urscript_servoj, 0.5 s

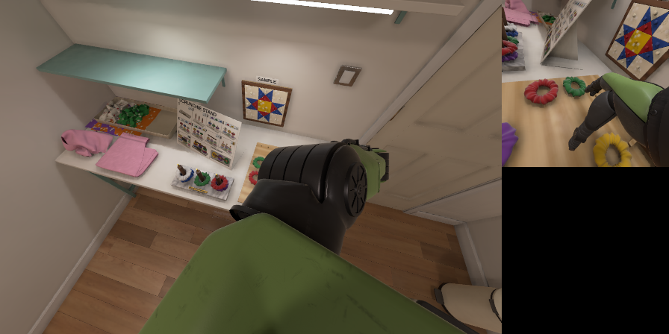R joints -41 47 64 16 76, 187 -523 835, 18 20 -96, 88 -47 6, 96, tips 15 -12 123, 24 106 124, 7 107 126, -10 40 66. Torso joints 902. Base. Head -58 60. Camera 85 -57 1640, 26 -42 -87, -85 -53 0
servoj([-0.7131, 0.8133, 1.1151, 0.2876, 1.3273])
rq_move(0)
set_thumb([0.015, -0.012, 0.123])
set_index([0.024, 0.106, 0.124])
set_middle([0.007, 0.107, 0.126])
set_ring([-0.010, 0.040, 0.066])
set_torso([0.902])
set_base([0.000, 0.000, 0.0000])
set_head([-1.0124, 1.0488])

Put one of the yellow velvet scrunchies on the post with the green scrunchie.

servoj([-0.7516, 0.8513, 0.9195, 0.4023, 1.3771])
set_thumb([0.015, -0.011, 0.124])
set_index([0.024, 0.105, 0.125])
